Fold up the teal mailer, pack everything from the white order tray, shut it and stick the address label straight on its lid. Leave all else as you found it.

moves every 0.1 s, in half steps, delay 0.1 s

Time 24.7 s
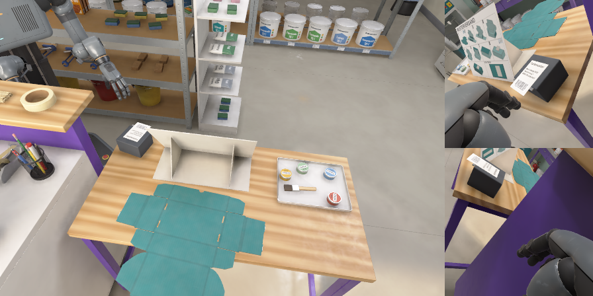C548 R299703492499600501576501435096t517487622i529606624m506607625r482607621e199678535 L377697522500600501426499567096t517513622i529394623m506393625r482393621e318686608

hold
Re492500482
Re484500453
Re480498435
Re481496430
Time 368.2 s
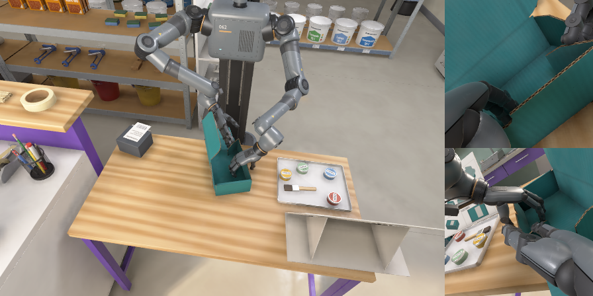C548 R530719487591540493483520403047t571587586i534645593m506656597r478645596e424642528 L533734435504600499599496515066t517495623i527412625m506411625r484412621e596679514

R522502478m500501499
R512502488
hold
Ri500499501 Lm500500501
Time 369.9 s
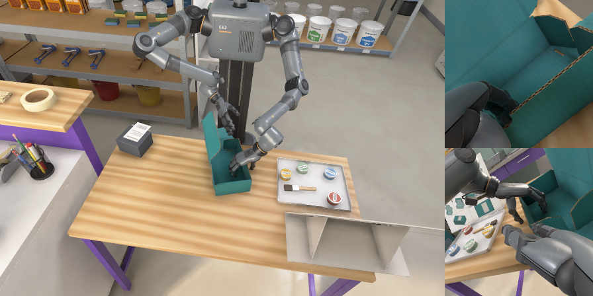C548 R531715504591541492483520403048t571587586i534646592m506656598r478645596e422641531 L533735435504600499599496515066t517495623i527412625m506412625r484412621e596680514

hold
hold
Rt504491506i499495506m500498502
Rt503463523i498487515m500488512r500498502
Rt482431536i497471525m500473521r502484514
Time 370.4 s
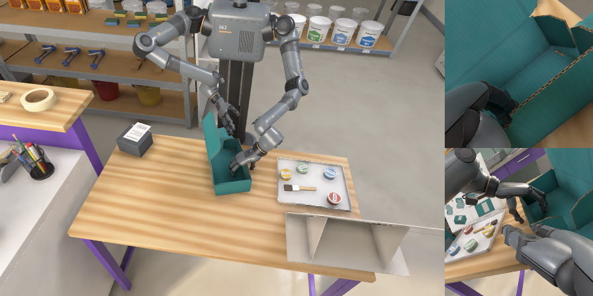C548 R531715504591541493483520403048t572585587i534645594m506656598r478645596e422641531 L532735435504600499599496515066t517495623i527412625m506412625r484412621e596680514

Rt449417530i497470522m500460522r503476518
Rt447434515m500469515r503473516 Lm500501501
Rt466465501i498485507m500481507r502480509
Rt487483496m500490502r501489504
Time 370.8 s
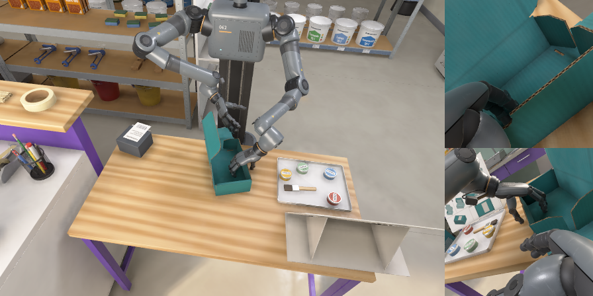C548 R531715504591541493483520403096t534503626i530614620m506617622r481620616e422641531 L533735435504600499599496515066t517495623i527412625m506412625r484412621e596680514

Rt492494498r501493502
Ri500499501m500496500
hold
hold
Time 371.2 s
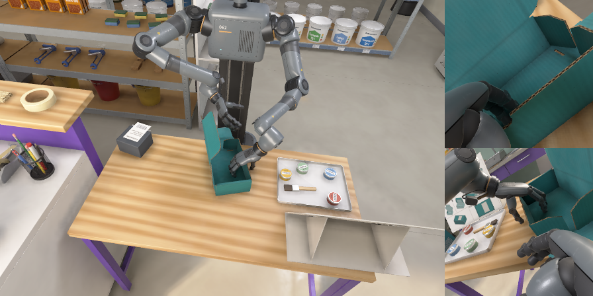C548 R531715504591541493483520403096t518487622i529606623m506608625r482608621e422641531 L532735435504600499599496515066t517495623i527412625m506412625r484412621e596680514

R501500498
R504496498499498497500
R508492498497496494500
R510490499495494492500
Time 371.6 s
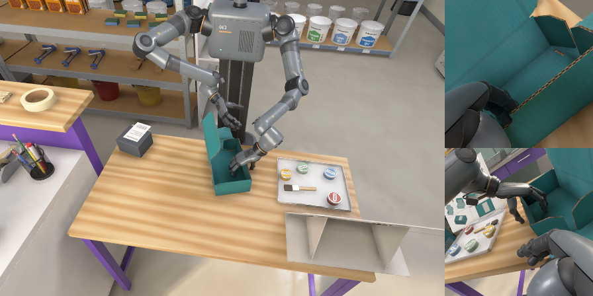C548 R532715504591540493484520403096t517487622i529607623m506607625r482607621e421641531 L532735435504600499599496515066t517495623i527412625m506412625r484412621e596680514

R514488499493494491500
R519484500493492489500
R521480501494490487500
R520478502493490484500
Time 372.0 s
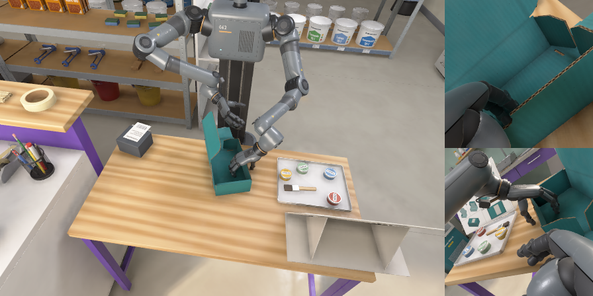C548 R535712504594533496491516402096t517487622i529607623m506607625r482607621e421644532 L532735435504600499599496515066t517495623i527412625m506412625r484412621e596680514

R521476503491488483500 Lm500501500
R522472506489486484500
R521470508487484483500
R522472510489482484500 L503510502i500501500
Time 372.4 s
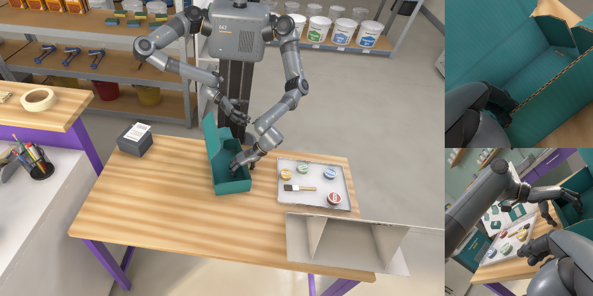C548 R540706506598522504502510400096t517487622i529607623m506607625r482607621e419648535 L532735435504600499599496515066t517495623i527412625m506412624r484412621e596680514

R521472512488482486500
R519472516485480486500
R515472518484480488500 Lm500501501
R512476519485480491500e491528527
